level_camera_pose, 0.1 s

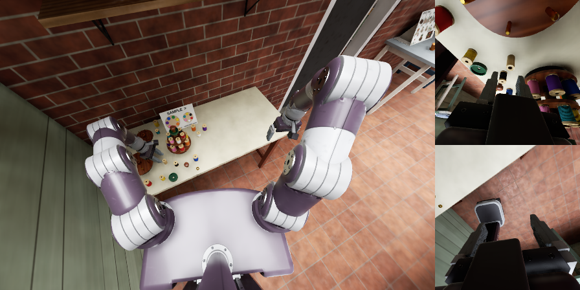R 296 608 405, 0 100 0, 100 0 10, 94. L -355 850 409, 40 92 -2, 4 1 100, 40. Base. Camera 1740, 0 86 51, 100 0 0
R574652351500600500600500510094 L411713352540592498504501600040 B500500500

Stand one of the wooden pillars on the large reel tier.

L413715353544590501498500600040
